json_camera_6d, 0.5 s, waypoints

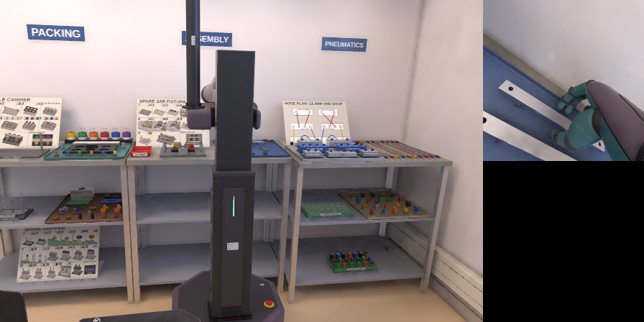R 18 -137 2292, -3 97 25, -15 -25 96, 34, tips 15 22 125, 24 71 125, 6 71 125, -10 40 66, -22 39 59. Base. Camera 472, 3 -97 -25
{"arm": {"position": [0.018, -0.137, 2.292], "rotation": [-0.988, 0.004, -0.153, -0.149, -0.252, 0.956], "gripper": 0.034, "thumb": [0.015, 0.022, 0.125], "index": [0.024, 0.071, 0.125], "middle": [0.006, 0.071, 0.125], "ring": [-0.010, 0.040, 0.066], "little": [-0.022, 0.039, 0.059]}, "base": [0.000, 0.000, 0.000]}

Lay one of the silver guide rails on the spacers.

{"arm": {"position": [0.018, -0.136, 2.292], "rotation": [-0.988, 0.004, -0.154, -0.150, -0.252, 0.956], "gripper": 0.015, "thumb": [0.015, 0.032, 0.125], "index": [0.024, 0.060, 0.125], "middle": [0.006, 0.063, 0.125], "ring": [-0.010, 0.040, 0.066], "little": [-0.021, 0.039, 0.060]}, "base": [0.000, 0.000, 0.000]}
